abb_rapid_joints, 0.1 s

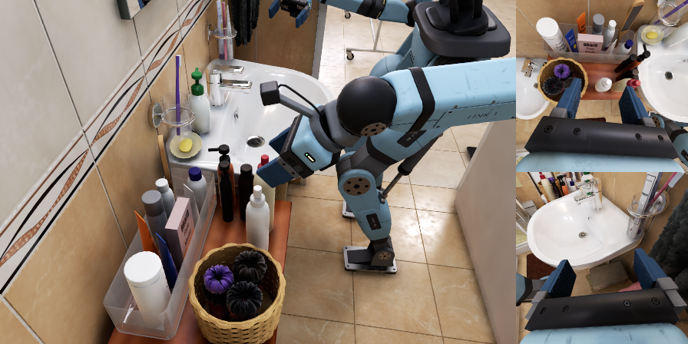R joints -10 -3 -5 114 59 -68 108, 457 -90 224, 41 85 -33, 91 -40 11, 94. L joints -47 57 46 98 91 -49 147, 393 752 304, 67 -12 -73, -15 -99 3, 62. Torso joints 463. Camera 354 1213 701, 11 -73 -67, -99 -15 0
T_ROB_R: MoveAbsJ [-10.2,-2.5,-5.2,114.2,58.5,-68.4,108.3], vmax, fine, tool0;
T_ROB_R: g_MoveTo 94.0;
T_ROB_L: MoveAbsJ [-47.3,56.7,45.8,97.7,90.8,-49.1,146.7], vmax, fine, tool0;
T_ROB_L: g_MoveTo 62.0;
Set_torso [463.1];

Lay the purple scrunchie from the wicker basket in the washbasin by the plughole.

T_ROB_R: MoveAbsJ [-10.2,-2.5,-5.2,114.0,58.6,-68.4,108.2], vmax, fine, tool0;
T_ROB_L: MoveAbsJ [-46.4,63.4,41.8,90.3,88.8,-48.6,152.9], vmax, fine, tool0;
Set_torso [464.2];
